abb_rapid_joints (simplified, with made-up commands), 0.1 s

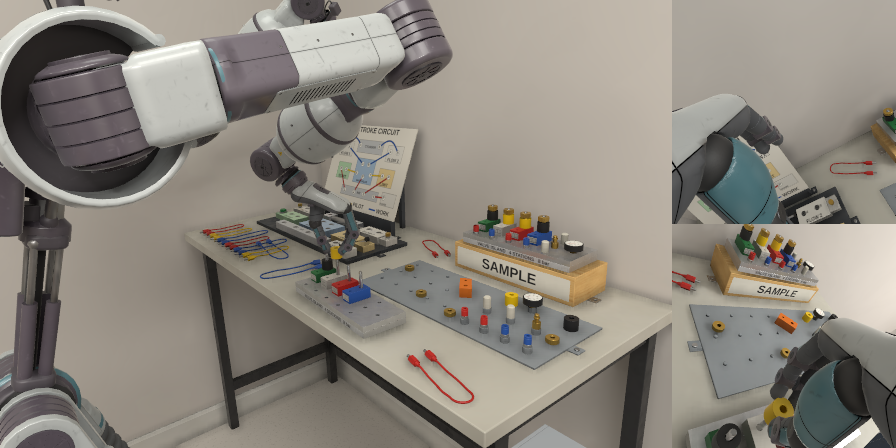R joints 114 10 -119 114 -110 96 -23, 559 42 976, 3 -1 -100, 63 -78 3, 18, tips 21 39 153, 34 77 154, 9 77 153. L joints 91 35 -45 102 52 -105 45, 752 159 1325, 0 0 -100, -100 0 0, 119, tips 22 14 152, 30 -130 154, 6 -130 154. Torso joints 533. Camera -125 -869 1372, 58 76 -29, 78 -62 -7
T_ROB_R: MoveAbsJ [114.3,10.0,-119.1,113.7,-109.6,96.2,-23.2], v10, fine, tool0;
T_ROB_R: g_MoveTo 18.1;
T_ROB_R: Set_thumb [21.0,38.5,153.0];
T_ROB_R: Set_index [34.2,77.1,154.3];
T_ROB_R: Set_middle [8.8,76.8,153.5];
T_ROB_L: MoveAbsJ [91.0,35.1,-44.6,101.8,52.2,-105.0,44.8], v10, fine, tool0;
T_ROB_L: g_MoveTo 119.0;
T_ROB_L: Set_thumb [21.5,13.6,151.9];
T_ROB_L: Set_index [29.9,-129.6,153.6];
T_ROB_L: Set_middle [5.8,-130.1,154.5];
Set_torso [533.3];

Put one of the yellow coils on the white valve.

T_ROB_R: MoveAbsJ [114.0,10.0,-119.4,113.8,-110.3,95.9,-22.7], v30, fine, tool0;
T_ROB_R: g_MoveTo 2.9;
T_ROB_R: Set_thumb [21.7,48.0,150.3];
T_ROB_R: Set_index [33.2,72.1,153.2];
T_ROB_R: Set_middle [8.7,73.9,152.6];
